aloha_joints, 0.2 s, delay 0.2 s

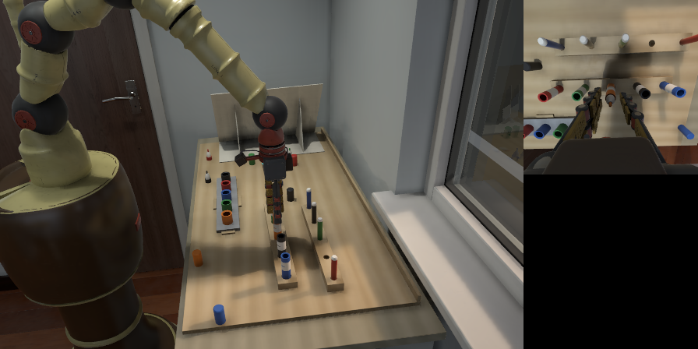R joints 16 25 33 83 1 39 -16, 614 -160 121, 0 1 -100, -1 -100 -1, 38. Torso joints 274. Base. Camera 526 -1025 732, 6 87 -49, 99 -10 -7
[0.273, 0.430, 0.571, 1.451, 0.014, 0.682, -0.279, 0.29, 0.274, 0.000, 0.000, 0.000]

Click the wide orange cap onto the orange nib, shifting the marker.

[0.274, 0.389, 0.553, 1.466, 0.013, 0.726, -0.279, 0.29, 0.274, 0.000, 0.000, 0.000]
